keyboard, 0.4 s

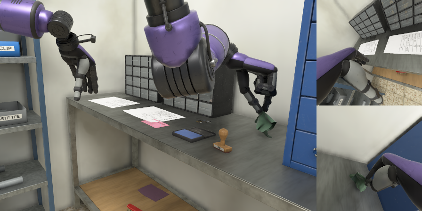R 417 212 946, 23 96 -13, 97 -23 0, 0, tips 26 72 216, 29 95 218, 12 78 110, -18 75 98, -39 73 89. L -347 199 1160, 0 100 0, -11 0 -99, 168, tips 26 19 216, 37 -182 218, 7 -183 219, -22 -184 213, -49 -181 180. Camera 1207, 0 22 98, 100 -1 0

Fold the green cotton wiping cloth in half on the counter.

R> a24 f8 q1 l5 index 0 -1 -1
